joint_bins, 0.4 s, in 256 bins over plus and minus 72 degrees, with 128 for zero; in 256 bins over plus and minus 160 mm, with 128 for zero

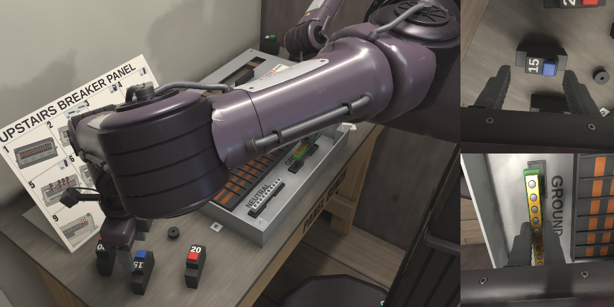R joints 68 47 -110 127 -69 -34 87, 257 -153 894, 0 -1 -100, 98 -17 0, 11. L joints 94 62 -123 98 -61 -2 -37, 444 354 928, 0 0 -100, 32 -95 0, 60. Torso joints 852. Base. Camera 66 693 1572, 34 -68 -65, -90 -44 -1

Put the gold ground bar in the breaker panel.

123 125 126 120 135 125 121 0 128 128 128 128 128 128 128 139 128 128 128 128
